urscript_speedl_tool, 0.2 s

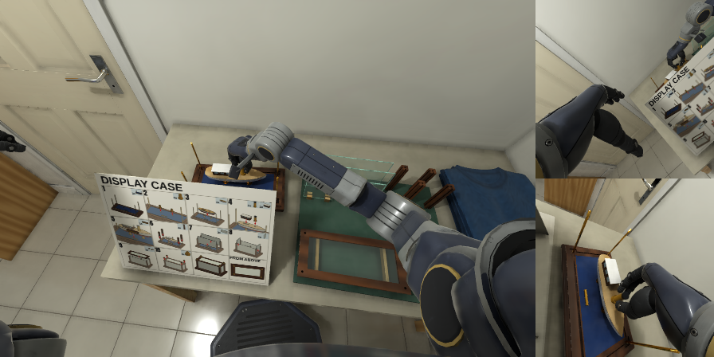R -77 587 430, 0 100 7, -73 -5 69, 13, tips 15 31 125, 24 59 125, 6 59 126, -10 41 60, -21 40 54. L -452 317 214, 8 98 19, -36 21 -91, 96, tips 15 12 123, 21 -106 124, 4 -106 125, -13 -107 122, -28 -104 102. Base. Head -9 56. Camera 1509, 0 83 55, 100 0 0

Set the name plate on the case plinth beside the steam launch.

speedl(in_tool([0.000, 0.000, 0.000, 0.00, 0.00, 0.00]), a=5) # right
rq_move(189) # right
set_thumb([0.000, -0.014, -0.005]) # right
set_index([0.000, 0.020, 0.000]) # right
set_middle([0.000, 0.035, -0.005]) # right
set_ring([0.001, 0.000, 0.013]) # right
set_little([-0.001, 0.000, 0.015]) # right
speedl(in_tool([0.000, 0.000, 0.000, 0.00, 0.00, 0.00]), a=5) # left
rq_move(0) # left
set_thumb([0.000, 0.000, 0.000]) # left
set_index([0.000, 0.000, 0.000]) # left
set_middle([0.000, 0.000, 0.000]) # left
set_ring([0.000, 0.000, 0.000]) # left
set_little([0.000, 0.000, 0.000]) # left
set_base([0.000, 0.000, 0.00])
set_head([0.00, 0.00])
